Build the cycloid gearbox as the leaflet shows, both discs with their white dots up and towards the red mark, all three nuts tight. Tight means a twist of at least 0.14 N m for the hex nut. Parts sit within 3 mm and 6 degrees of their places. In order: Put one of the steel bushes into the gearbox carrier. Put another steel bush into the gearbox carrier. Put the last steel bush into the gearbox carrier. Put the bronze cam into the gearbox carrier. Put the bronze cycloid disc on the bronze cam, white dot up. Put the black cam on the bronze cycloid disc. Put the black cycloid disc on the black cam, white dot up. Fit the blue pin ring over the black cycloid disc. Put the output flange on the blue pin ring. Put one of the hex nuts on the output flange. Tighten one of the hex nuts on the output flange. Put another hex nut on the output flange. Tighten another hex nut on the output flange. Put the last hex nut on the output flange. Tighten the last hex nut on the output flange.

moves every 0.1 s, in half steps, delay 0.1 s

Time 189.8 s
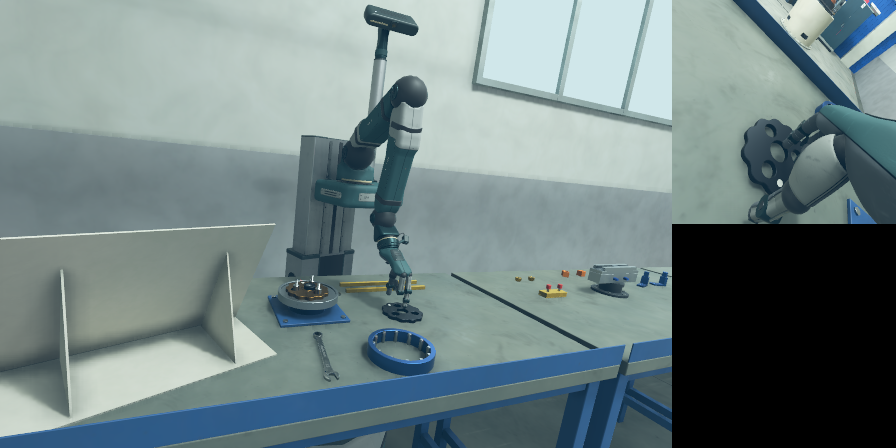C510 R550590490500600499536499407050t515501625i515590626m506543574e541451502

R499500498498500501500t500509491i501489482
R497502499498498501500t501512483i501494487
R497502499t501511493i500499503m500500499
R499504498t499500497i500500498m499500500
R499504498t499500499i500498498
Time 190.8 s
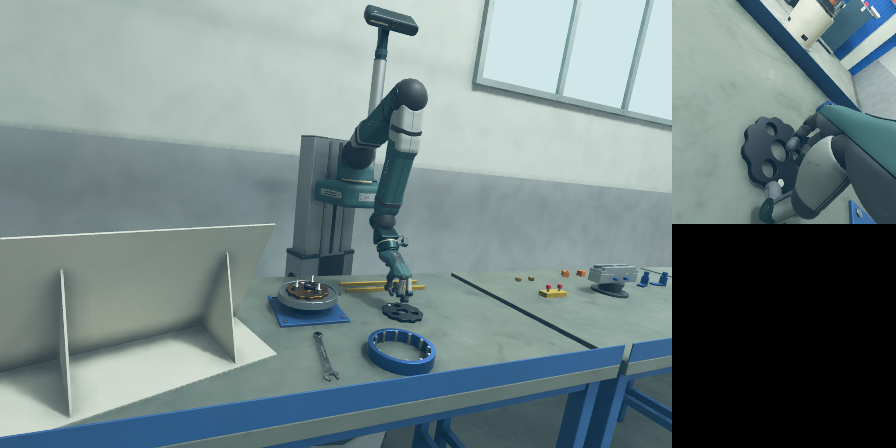C510 R550592489499600498536498407026t515518610i516575609m507543573e542453501

R498510501
R500510500i500501500m500500501
R500512500
R500516500
R500516500
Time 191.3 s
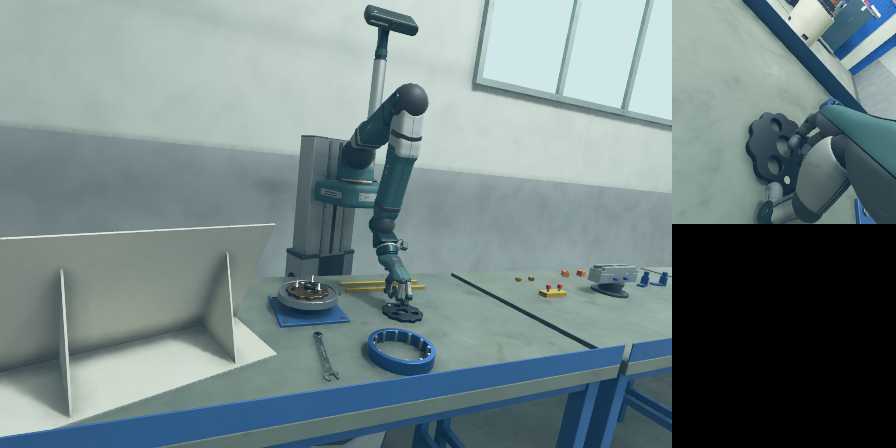C510 R550595490499600498536499407030t516515607i516578607m506543574e542456500

R500516500
R500516500
R500514500
R500512500
hold
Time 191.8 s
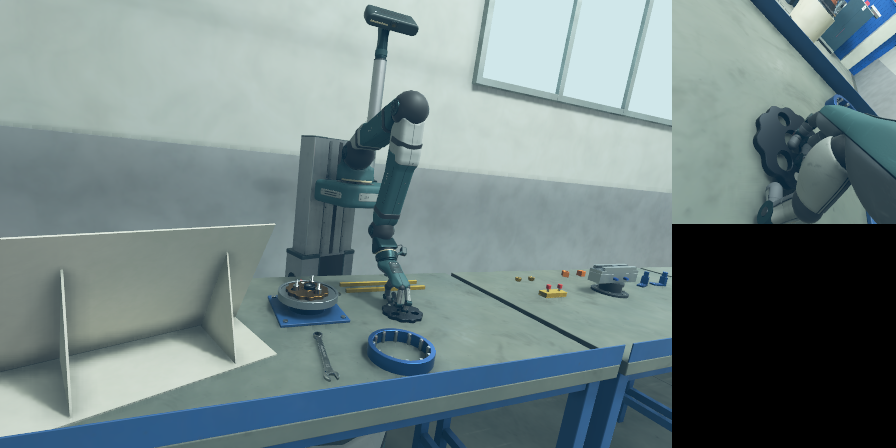C510 R550600490499600498536499407030t516515607i516578607m506543574e543461498

hold
hold
Rt501505499i501495500
hold
Ri500495500
R500504500t500504500i500495500
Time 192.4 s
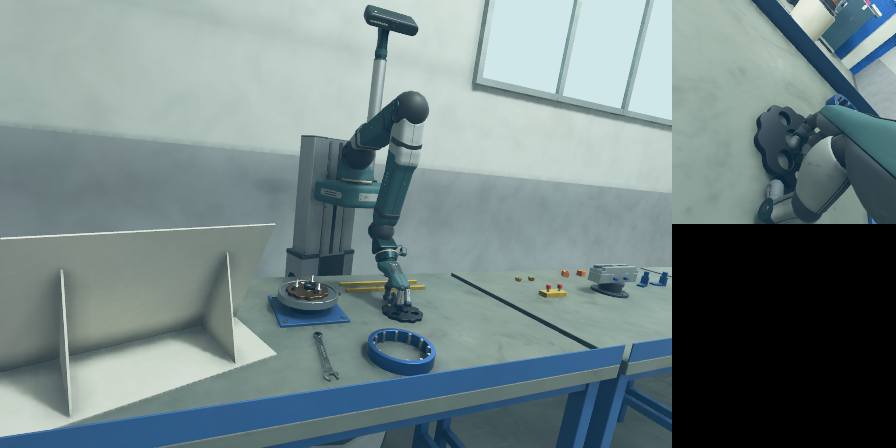C510 R550600489499600498536499407025t516519606i517574607m506543574e543461498

hold
Ri500501501
Rt501502500
hold
Rt501503500
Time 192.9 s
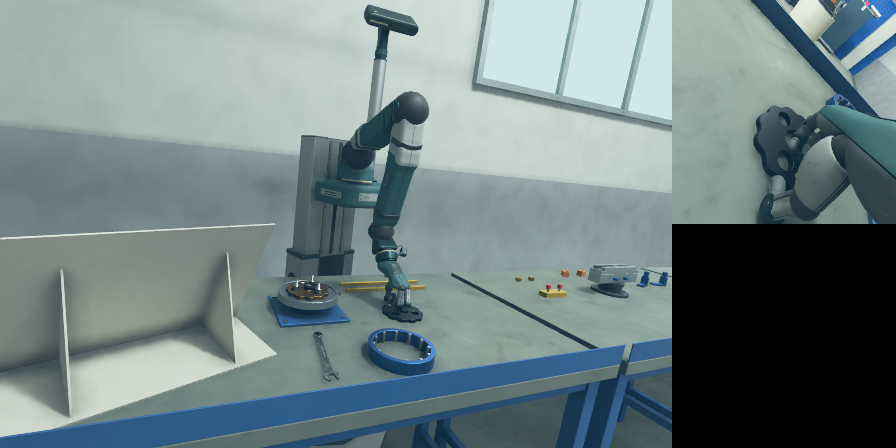C510 R550600489499600498536498407020t516523606i517572607m506543574e543462498

Rt500501500i500497500
Rt500507498i501491497m500500497
Rt501513496i502486495
Rt502515495i503485494m500500497
Rt502516495i503485494m500500497
Rm500500497
Rm500500497
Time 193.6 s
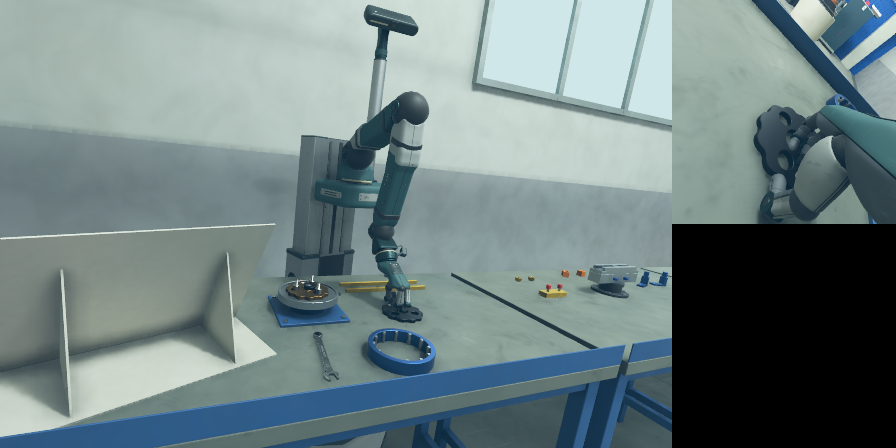C510 R550600489499600498536499407018t516524606i517571607m506543570e543462498

Rm500500497
R500500500503500501500
R500494500505500503500i502484494m500500497
R499486498512500504500
R501476496521500508500t501514495i502486495m500500497
